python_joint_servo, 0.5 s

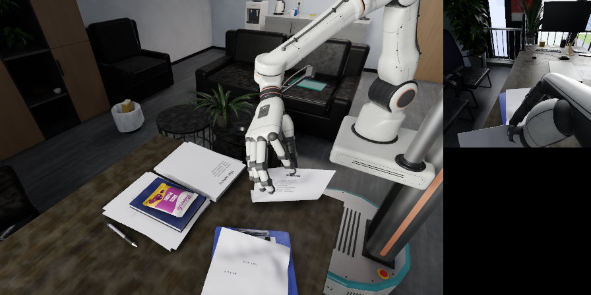R joints -46 16 108 -100 -68 136, 261 518 992, -56 9 -82, 10 99 4, 40, tips 20 55 176, 24 72 178, 6 162 176, -19 160 170, -40 153 142. Torso joints 470. Camera 173 1021 1416, 42 -68 -60, -86 -51 -1
arm.servo_j([-0.798, 0.287, 1.878, -1.738, -1.189, 2.366])
arm.gripper.move(0.040)
arm.move_thumb(0.020, 0.055, 0.176)
arm.move_index(0.024, 0.072, 0.178)
arm.move_middle(0.006, 0.162, 0.176)
arm.move_ring(-0.019, 0.160, 0.170)
arm.move_little(-0.040, 0.153, 0.142)
torso.move(0.470)

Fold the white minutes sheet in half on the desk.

arm.servo_j([-0.797, 0.427, 1.903, -1.514, -1.207, 2.092])
arm.gripper.move(0.025)
arm.move_thumb(0.025, 0.091, 0.160)
arm.move_index(0.031, 0.037, 0.160)
arm.move_middle(0.006, 0.161, 0.176)
